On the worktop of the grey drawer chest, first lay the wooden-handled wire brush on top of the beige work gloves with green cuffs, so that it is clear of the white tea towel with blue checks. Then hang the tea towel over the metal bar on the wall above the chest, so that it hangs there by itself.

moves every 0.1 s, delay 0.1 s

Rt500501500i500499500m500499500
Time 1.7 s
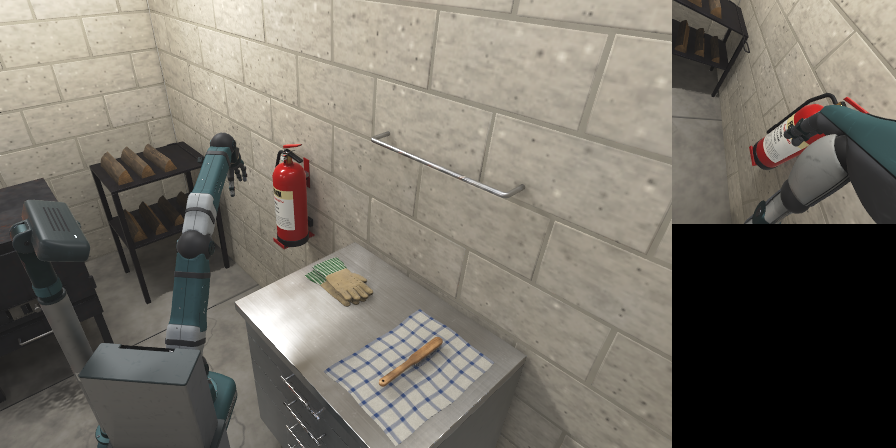C533 R407689604501600500509500600096t515488623i521606624m504606625e400680498

R507502494500502501500t500512501i500488501m500488500
R518506485501506502500t500512501i500486501
R529508476502510503500t500514501i500487500m500488500
R535510471502512503500t500512500i500489500m500488500
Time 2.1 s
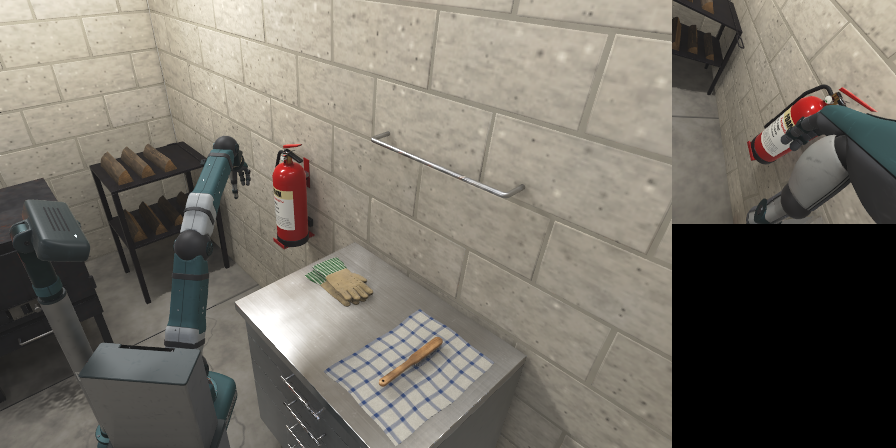C533 R412691600499600501515499599080t515499624i521593625m504595625e401677492

R539512468502514504500t500505500i500495500m500490500
R542513466503515504500t500505500i500496500m500495500
R543513465503515503500t500504500i500498500
R543513465503516503500t500513500i500492500m500498500
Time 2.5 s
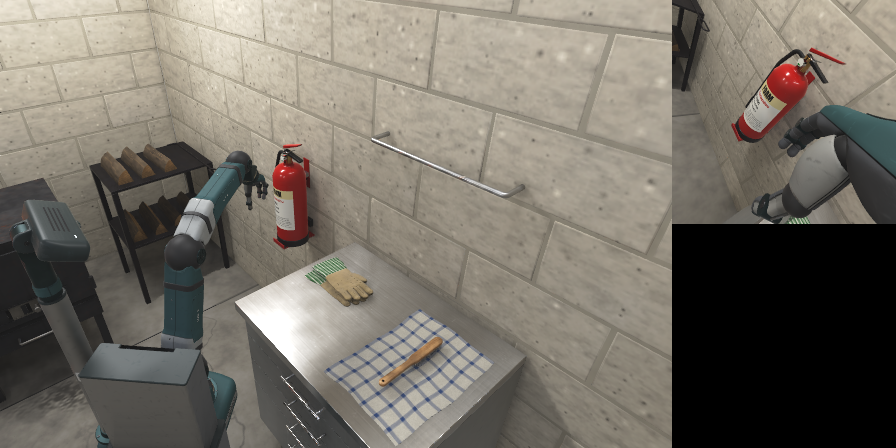C533 R428696586494600506536497593062t515508625i521585625m504585625e402669475

R543514465503516504500t500504500i500496500m500497500
R544513464503516503500t500498500i500501500m500499500
R544513464503517503500
R544513464503517503500
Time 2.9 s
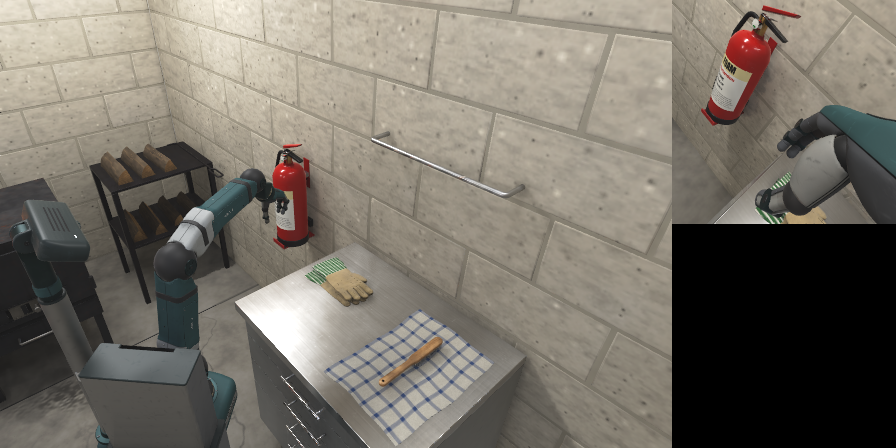C533 R445702572491599513557495582055t515512625i521582625m504583625e401665461

R544513464503517503500
R545513464503517503500
R545514464504518502500
R544514463504518502500
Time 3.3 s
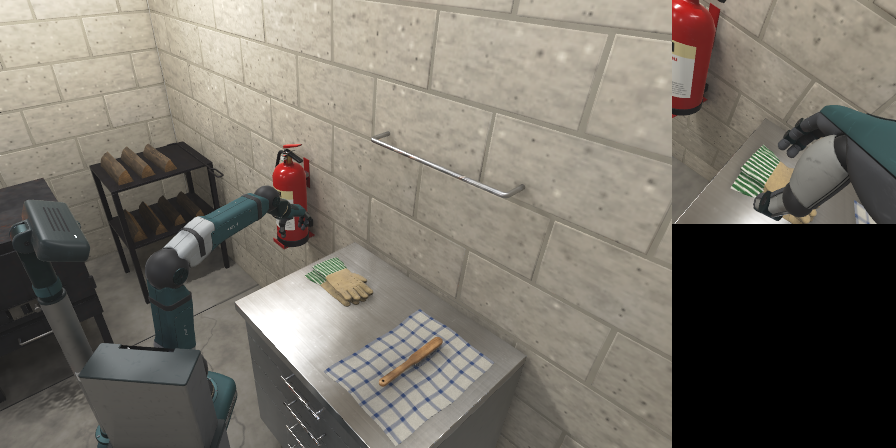C533 R463708558490597520576494564058t515510625i521583625m504584625e398665454

R543513463504517502500
R544513463504517502500
R545514463504518502500
R544513463504518502500
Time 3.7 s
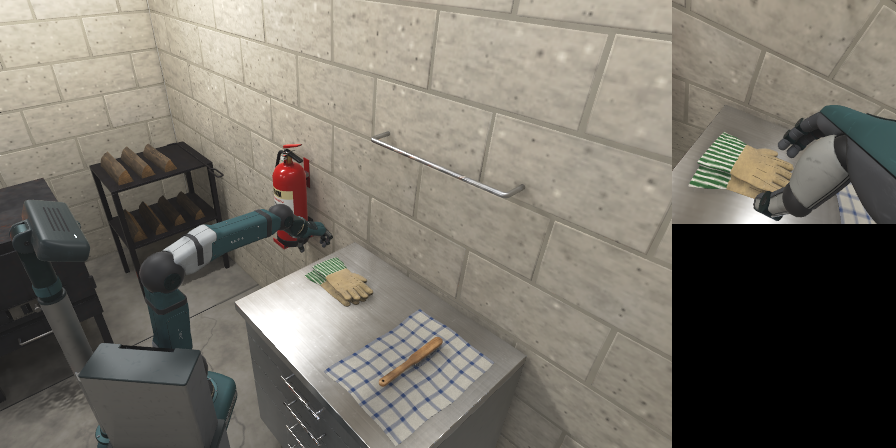C533 R480713543493595529591494542058t515510625i521583625m504584625e397664450

R543513463504517501500
R543514463505517501500
R544514462505517501500
R544514462505516501500
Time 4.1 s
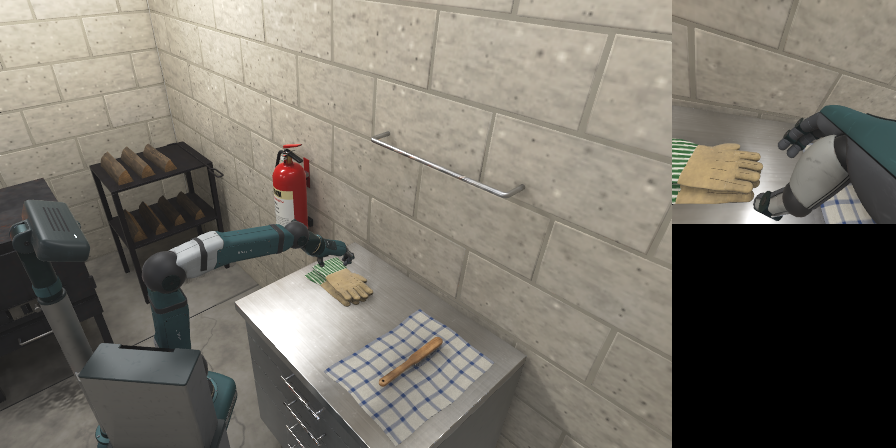C533 R498719529499593538598494517058t515510625i521583625m504584625e398664450

R543514462505516500500
R543514463505516500500
R542513463505515500500
R542514463505515500500
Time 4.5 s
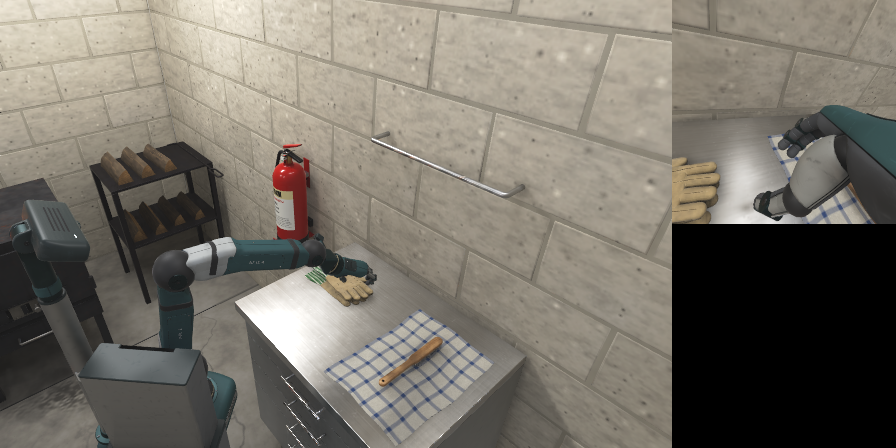C533 R515725514507589544600495493058t515510625i521583625m504584625e403665452

R542514462505515500500
R543514462505514500500
R543515463505514499500
R541518464506514499500
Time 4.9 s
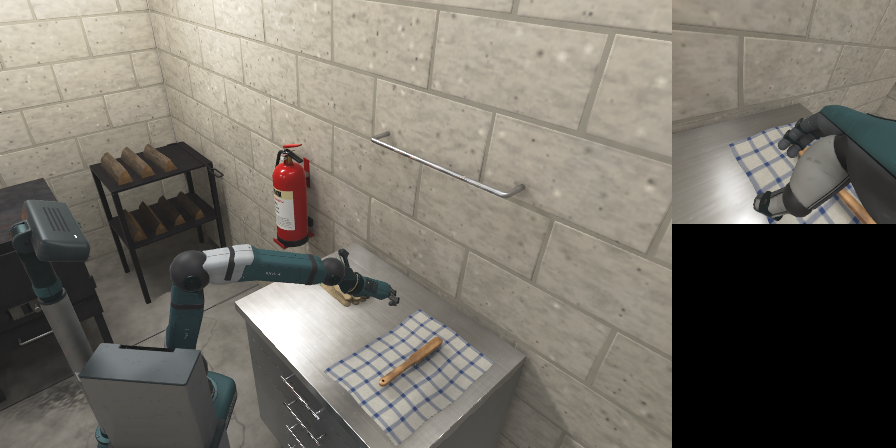C533 R533731500517586548596497472058t515510625i521583625m504584625e412666454

R540521465506513499500
R539524466506512498500
R536526468506511498500
R531528471505510499500
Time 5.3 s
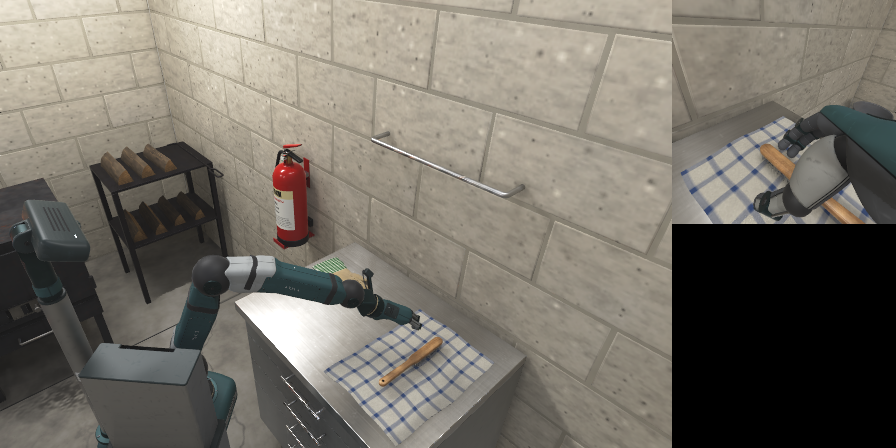C533 R549740486527581552589499454058t515510625i521583625m504584625e424670454

R526527476505509499500
R521525482504507499500
R513517488503504499500
R506507494501502499500
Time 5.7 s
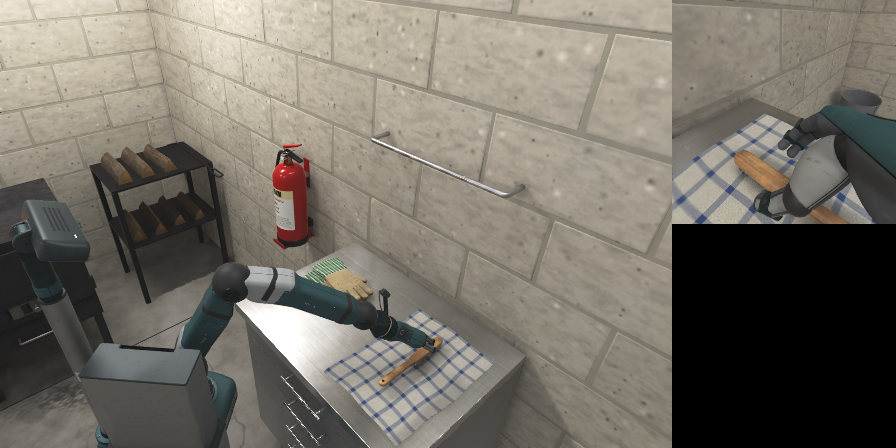C533 R559751478534577554583502444058t515510625i521583625m504584625e435675454

R501501497
hold
hold
hold
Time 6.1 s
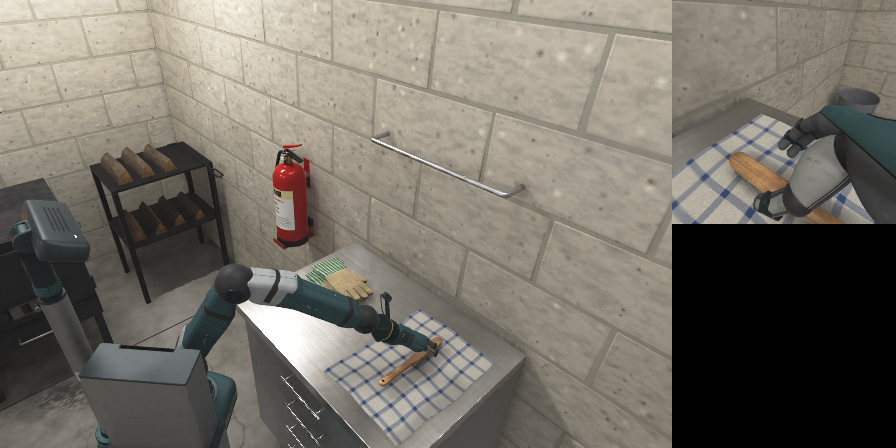C533 R560752477535577554583502444058t515510625i521583625m504584625e437675453

R501510499
R501520499
R501523499
R501521498
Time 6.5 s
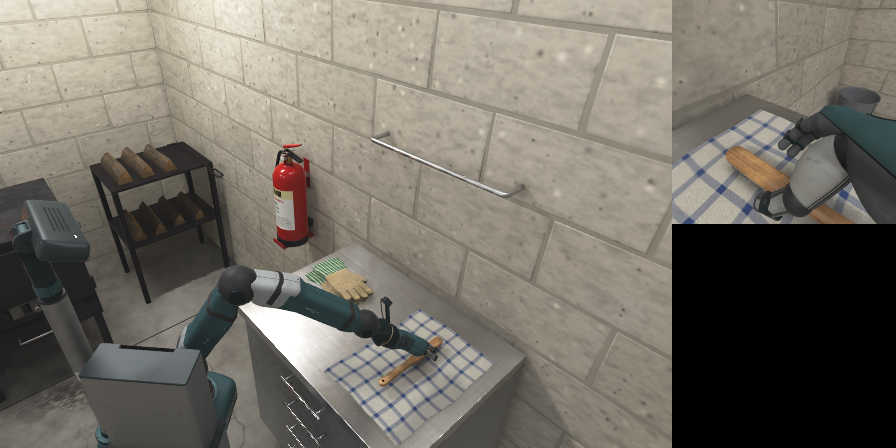C533 R560757476535577554583502444058t515510625i521583625m504584625e439676453

R501517498
R500514499499500500500
R500507500
R500502500
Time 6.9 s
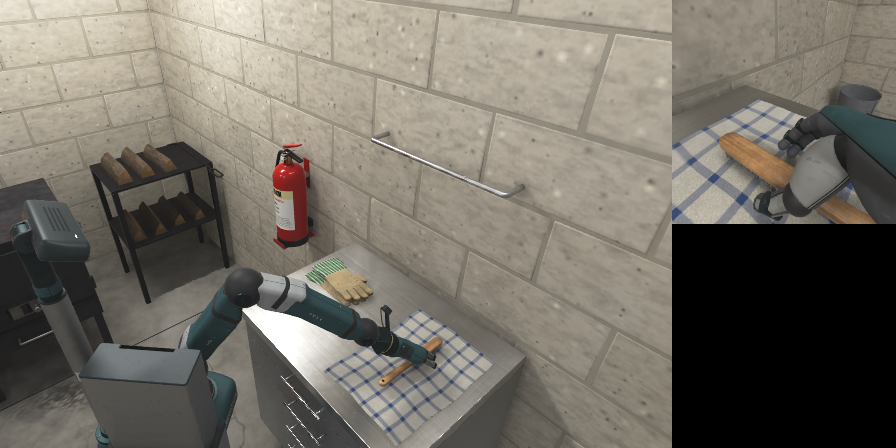C533 R561763476535577553583501444058t515510625i521583625m504584625e442679454

hold
hold
Rt500505500i500495500m500495500
hold
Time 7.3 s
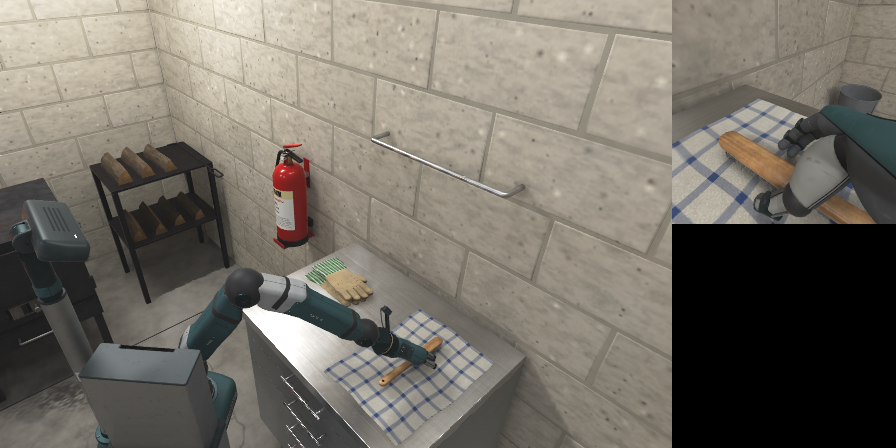C533 R561764476535577553583501444058t515510625i521583625m504584625e442679454

Ri500495500m500495500
Rt500504500i500495500m500495500
Rt500504500i500495500m500495500
Rt500504500i500495500m500495500
